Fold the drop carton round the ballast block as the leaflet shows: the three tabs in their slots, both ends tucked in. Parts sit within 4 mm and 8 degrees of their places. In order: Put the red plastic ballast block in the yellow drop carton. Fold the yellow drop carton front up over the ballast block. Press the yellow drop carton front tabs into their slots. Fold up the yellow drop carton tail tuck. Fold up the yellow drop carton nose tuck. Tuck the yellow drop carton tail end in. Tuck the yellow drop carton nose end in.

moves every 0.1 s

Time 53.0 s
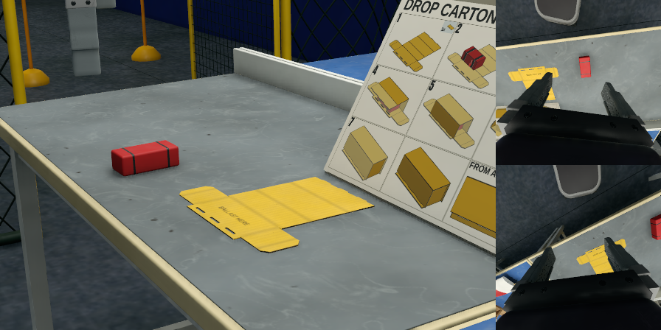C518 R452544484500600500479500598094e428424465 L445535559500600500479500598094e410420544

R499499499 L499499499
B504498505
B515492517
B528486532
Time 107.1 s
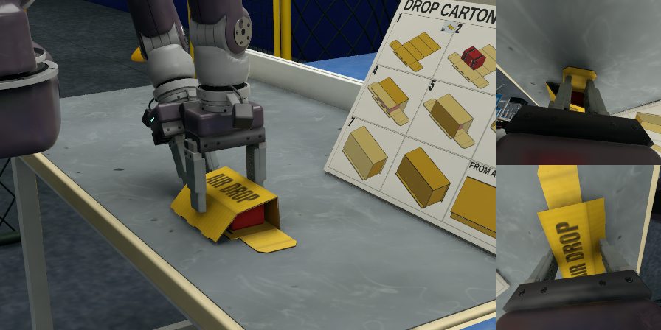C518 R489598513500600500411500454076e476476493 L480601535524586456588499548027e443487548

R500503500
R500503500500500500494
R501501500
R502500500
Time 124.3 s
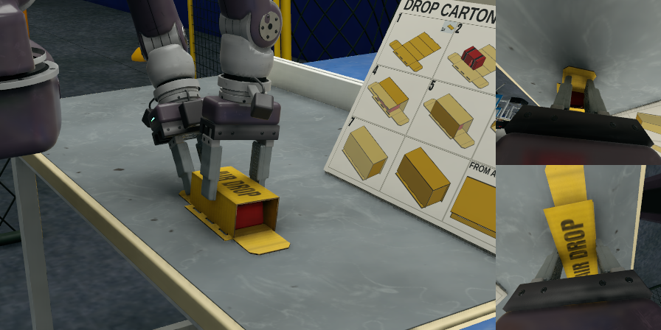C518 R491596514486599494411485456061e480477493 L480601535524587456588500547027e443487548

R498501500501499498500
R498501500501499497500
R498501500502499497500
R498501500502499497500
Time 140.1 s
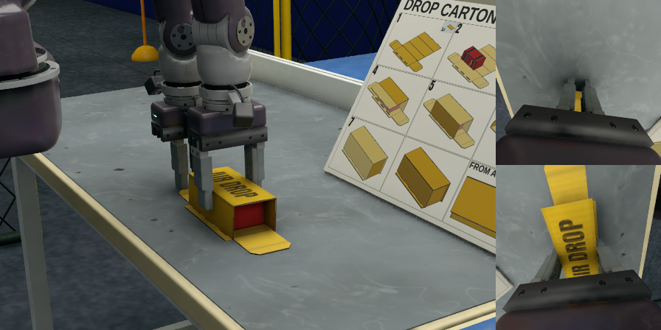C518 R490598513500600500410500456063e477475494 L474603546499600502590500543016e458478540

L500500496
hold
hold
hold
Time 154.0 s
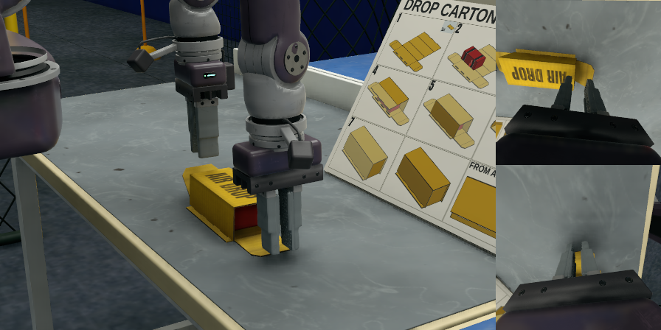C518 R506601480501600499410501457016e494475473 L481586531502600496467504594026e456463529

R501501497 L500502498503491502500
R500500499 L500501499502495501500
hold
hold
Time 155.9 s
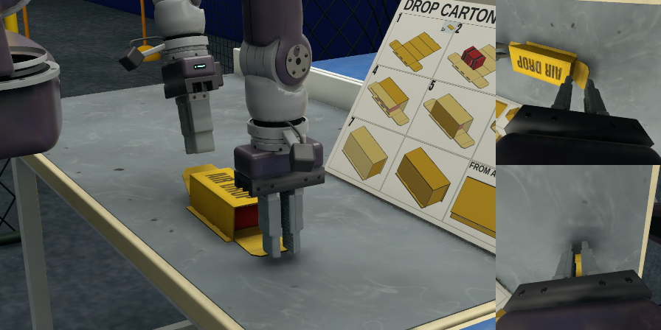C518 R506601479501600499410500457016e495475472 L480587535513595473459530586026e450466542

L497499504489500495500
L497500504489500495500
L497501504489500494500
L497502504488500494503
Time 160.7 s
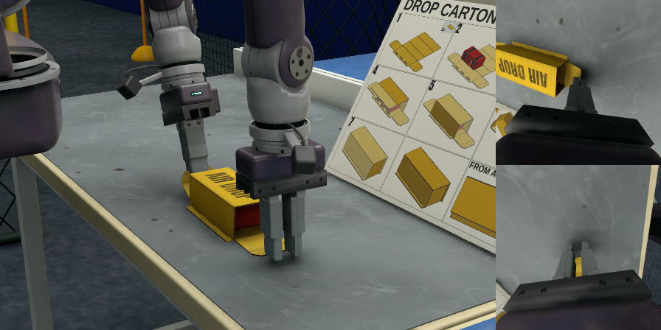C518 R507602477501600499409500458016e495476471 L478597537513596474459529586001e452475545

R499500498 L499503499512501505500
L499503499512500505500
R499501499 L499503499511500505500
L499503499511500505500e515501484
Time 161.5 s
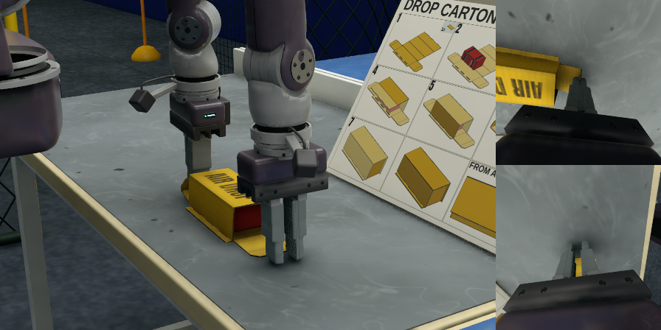C518 R507603477501600499409500458016e495476471 L478599537497600504457495590001e463475530

R498501499 L500503500510500504500
L499502500509500504500
L499502500507500503500
L499501501505500502500
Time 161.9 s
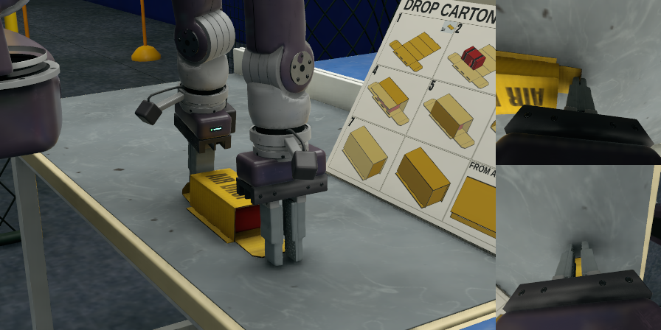C518 R507603477501600499409500457016e495477471 L479601536491598519458479588001e464478524

L499500501503500501500
L499500500502500501500
Le490504500
hold
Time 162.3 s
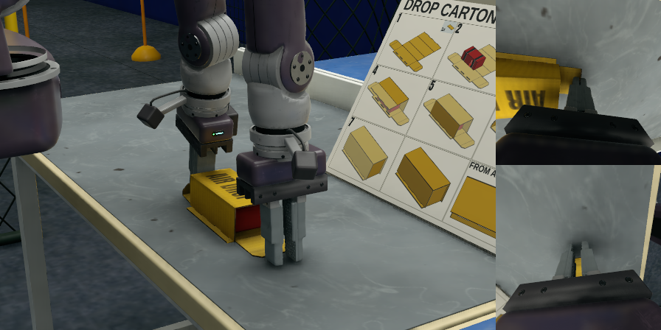C518 R507603477501600499409500458016e495477471 L479601537490597523459475587001e465479523

hold
R499500501497500499500
R499500501493500498500
R499499501493500497500
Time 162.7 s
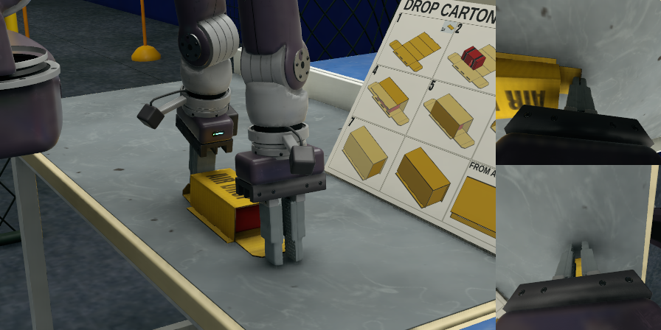C518 R507603477503600492409499458016e491478472 L479601537490597523459475588001e465479523

R499499501494500497500
R499499500495500497500
R499499500496500498500
R499499500497500499500
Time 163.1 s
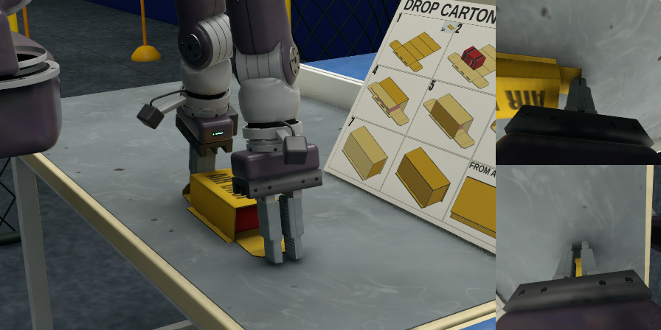C518 R507603477506599485409500458016e486480473 L479601537490597523459475588001e465479523

R499499500498500499500
R498499501
R498499502
R498500502
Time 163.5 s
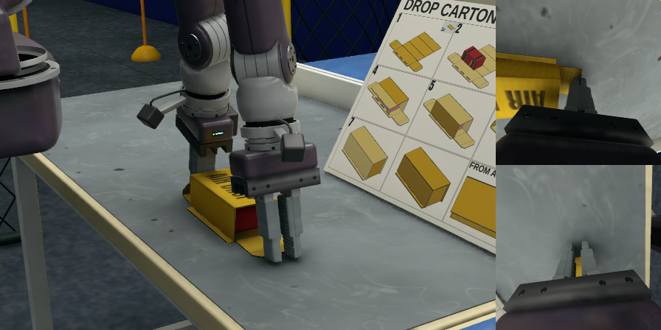C518 R507603478507598484409500458016e485480474 L479601537490597523459475588001e465479523

hold
R499500501
hold
R499500501
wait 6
R498500501
R498500502
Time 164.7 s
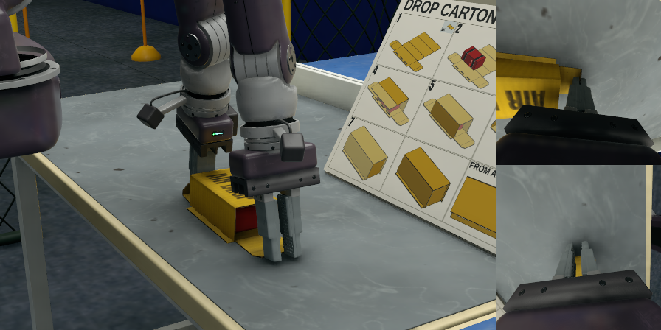C518 R506603478507598484409500458016e485480474 L479601537490597523459475588001e465479523

R498500502
R498500502
hold
R498500502500500500500
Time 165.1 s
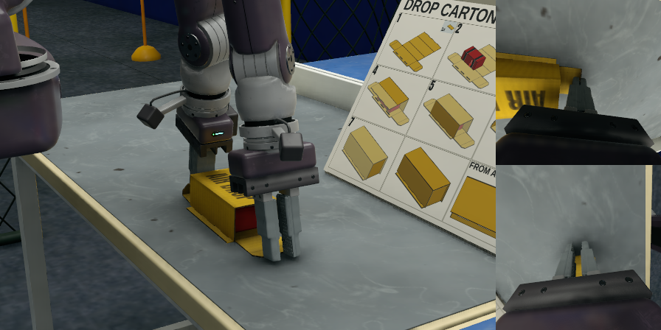C518 R506603478507598484409500458016e485480475 L479601537490597523459475587001e465479523

hold
R499500501
hold
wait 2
R499499501499500499500
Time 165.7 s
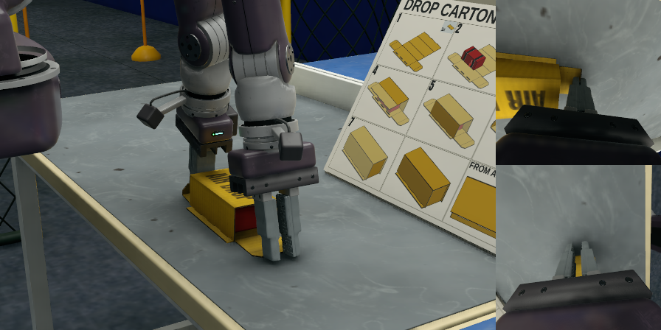C518 R506603478507598484409500458016e485480475 L479601537490597523459475587001e465479523

R499498501497500498500
R499497501497500499500
R498497502498500499500
R498497502499500499500
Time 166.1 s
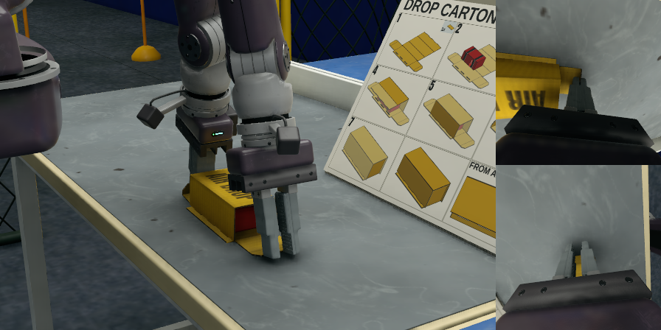C518 R506602479509597479409500458016e483480476 L479601537489597523459475587001e465479523

R498497502499500499500
R498496502
R498496503500500500500
hold
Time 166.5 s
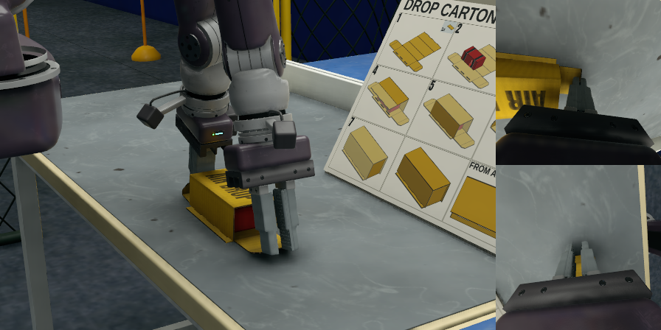C518 R506601479510597477409500458016e482480477 L479601537489597523459474588001e465479523

hold
R499499502
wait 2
R499498502
R499497503
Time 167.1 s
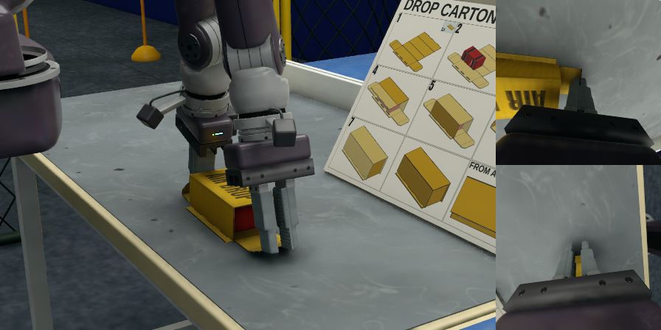C518 R506601479510597477409499458016e482480477 L479601537489597523459474587001e465479523

R498497503502500500500
R498497504503500501500
R498497504503500501500
R498497502504500502500
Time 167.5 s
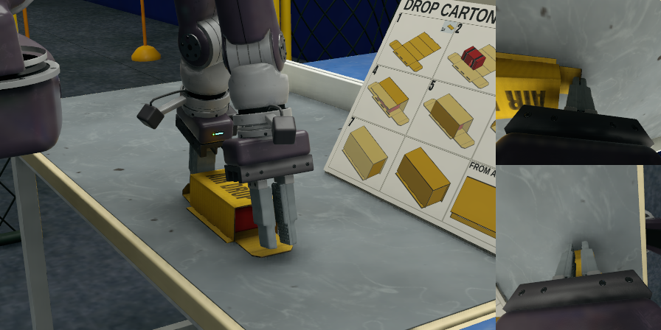C518 R505600480509598480409500458016e482478477 L479601537490597523459475588001e465479523

R499497502505500502500
R498498502505500502500
R498499503505500502500
R498499503505500502500
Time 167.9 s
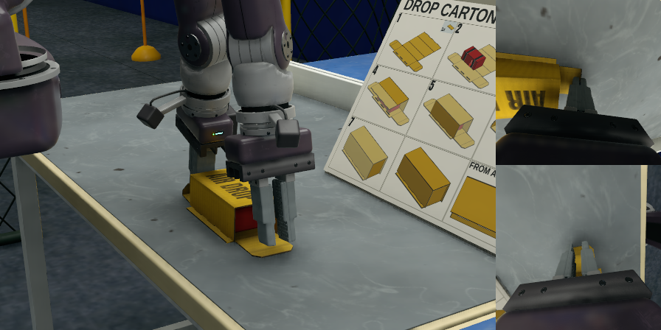C518 R505599481506599487409500458016e484476475 L479601537490597523459475588001e465479523

R497499503505500503500
R497499503505500503500
R498500502505500502500
R498500502505500502500
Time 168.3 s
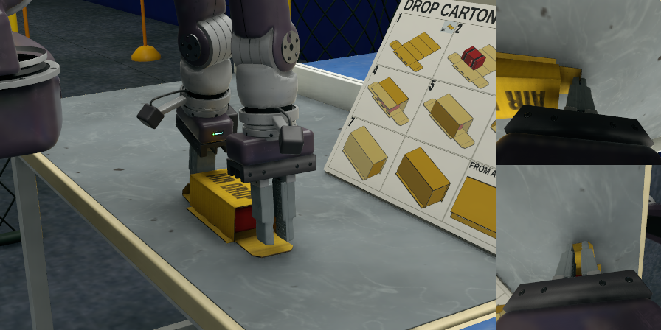C518 R504599483502600495409499458016e487475474 L479601537490597523459475588001e465479523

R497500502505500502500
R498500502504500501500
R499500501
hold
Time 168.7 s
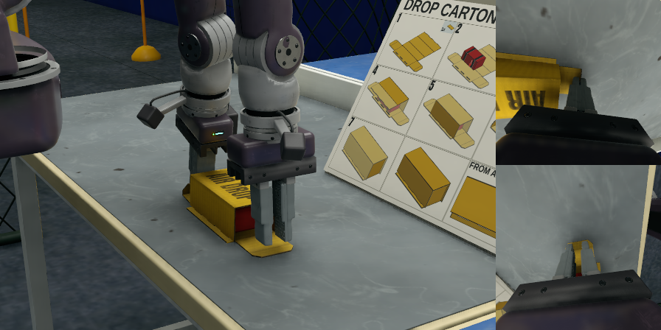C518 R504599483500600499409500458016e490474474 L479601537490597523459475588001e465479523

hold
R500500497
R502500493499500500500
R502499493498500499500
R502499494497500499500
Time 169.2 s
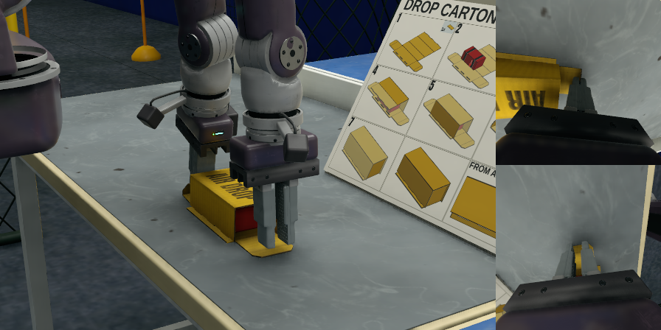C518 R505600481501600498409500458016e490474473 L479601537490597523459475588001e465479523

R502500494497500498500
R502501494497500498500
R501502495495500498500
R502503495494500497500
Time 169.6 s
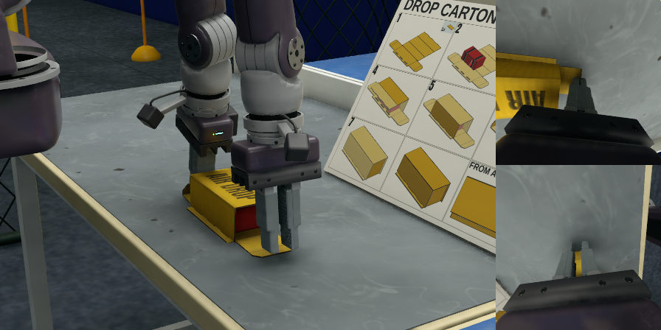C518 R506600479502600494409499458016e488476472 L479601537490597523459475588001e465479523

R501503495494500497500
R500503497494500497500
R500503498495500497500
R500502500496500498500
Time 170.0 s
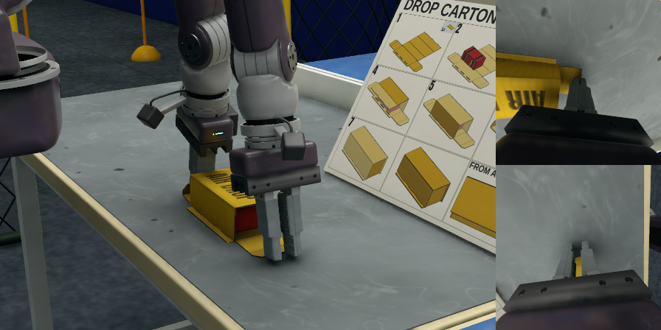C518 R507602477507599485409500458016e485479474 L479601537490597523459475588001e465479523

hold
R499501501499500499500
R498500501
R498500502
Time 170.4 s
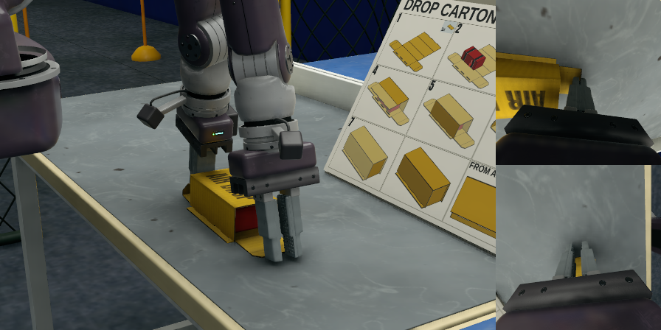C518 R507603478509598482409500458016e484480475 L479601537490597523459475588001e465479523

R498500502
R498499502
R498499502
R498499502
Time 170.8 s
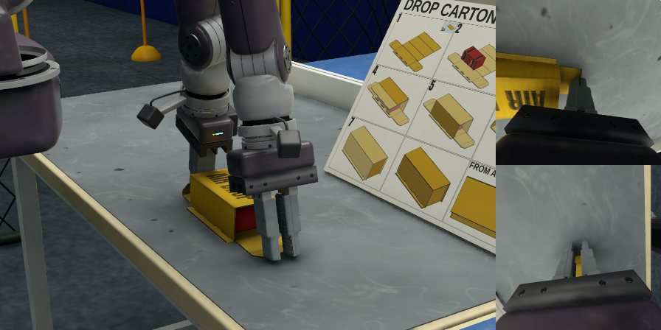C518 R506603478509598482409500458016e483480475 L479601537490597523459475588001e465479523

R498498502500500500500
R498498502
R498498502
R498497502
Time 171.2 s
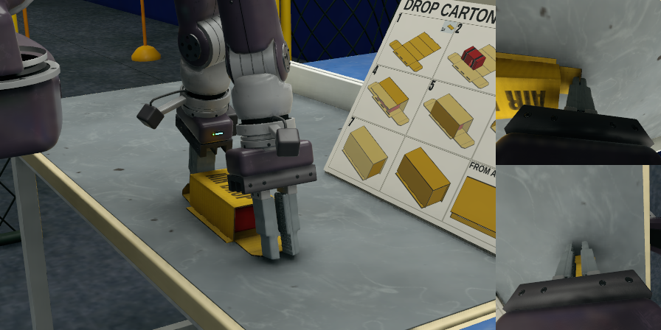C518 R506602479509598481409500458016e483480475 L479601537489597523459475588001e465479523

R499497502502500501500
R499497502503500501500
R498497502505500502500
R498498502506500503500
